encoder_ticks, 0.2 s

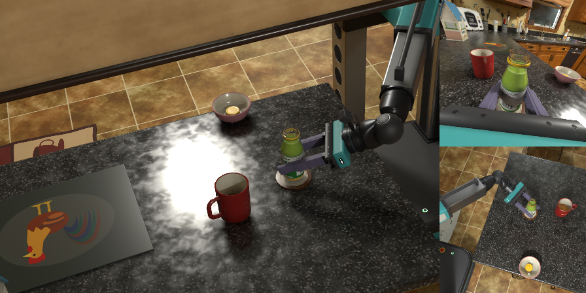R joints 36 82 180 -70 -74 -87, 514 -642 59, -35 -86 -37, -93 38 0, 55. Torso joints 652. Camera 1823 -1026 1283, -75 13 -65, 26 96 -11
2462,2976,180,1256,1210,1053,55,652

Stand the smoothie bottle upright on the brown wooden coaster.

2462,2974,180,1255,1211,1056,50,652
